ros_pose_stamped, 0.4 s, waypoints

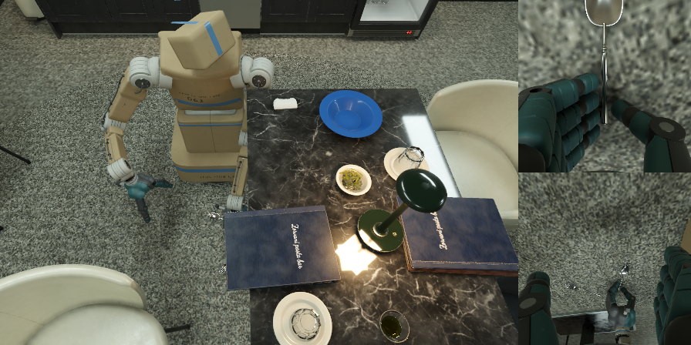R 499 -270 282, 9 30 -95, -97 25 -1, 156, tips 0 -96 181, 43 93 184, 14 93 184, -14 93 184, -43 93 184. L 520 117 28, -1 0 -100, -94 33 1, 16, tips 0 23 180, 43 -19 184, 14 -19 184, -14 -19 184, -43 -19 184. Camera 1158 179 1630, -51 4 -86, 3 100 2
right_pose: {position: {x: 0.4990, y: -0.2703, z: 0.2822}, orientation: {x: -0.604, y: 0.782, z: 0.091, w: 0.127}}
right_gripper: {position: 0.1564}
right_thumb: {thumb_x: 0.0000, thumb_y: -0.0959, thumb_z: 0.1806}
right_index: {index_x: 0.0427, index_y: 0.0929, index_z: 0.1836}
right_middle: {middle_x: 0.0142, middle_y: 0.0929, middle_z: 0.1836}
right_ring: {ring_x: -0.0142, ring_y: 0.0929, ring_z: 0.1836}
right_little: {little_x: -0.0427, little_y: 0.0929, little_z: 0.1836}
left_pose: {position: {x: 0.5203, y: 0.1173, z: 0.0281}, orientation: {x: 0.579, y: -0.815, z: -0.005, w: 0.005}}
left_gripper: {position: 0.0161}
left_thumb: {thumb_x: 0.0000, thumb_y: 0.0232, thumb_z: 0.1801}
left_index: {index_x: 0.0427, index_y: -0.0187, index_z: 0.1835}
left_middle: {middle_x: 0.0142, middle_y: -0.0187, middle_z: 0.1835}
left_ring: {ring_x: -0.0142, ring_y: -0.0187, ring_z: 0.1835}
left_little: {little_x: -0.0427, little_y: -0.0187, little_z: 0.1835}

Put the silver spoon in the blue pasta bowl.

right_pose: {position: {x: 0.4990, y: -0.2704, z: 0.2821}, orientation: {x: -0.604, y: 0.782, z: 0.090, w: 0.127}}
right_thumb: {thumb_x: 0.0000, thumb_y: -0.0958, thumb_z: 0.1806}
right_index: {index_x: 0.0427, index_y: 0.0928, index_z: 0.1837}
right_middle: {middle_x: 0.0142, middle_y: 0.0928, middle_z: 0.1837}
right_ring: {ring_x: -0.0142, ring_y: 0.0928, ring_z: 0.1837}
right_little: {little_x: -0.0427, little_y: 0.0928, little_z: 0.1837}
left_pose: {position: {x: 0.5205, y: 0.1172, z: 0.0280}, orientation: {x: 0.579, y: -0.815, z: -0.005, w: 0.005}}
left_gripper: {position: 0.0021}
left_thumb: {thumb_x: 0.0000, thumb_y: 0.0170, thumb_z: 0.1801}
left_index: {index_x: 0.0427, index_y: -0.0105, index_z: 0.1835}
left_middle: {middle_x: 0.0142, middle_y: -0.0105, middle_z: 0.1835}
left_ring: {ring_x: -0.0142, ring_y: -0.0105, ring_z: 0.1835}
left_little: {little_x: -0.0427, little_y: -0.0105, little_z: 0.1835}
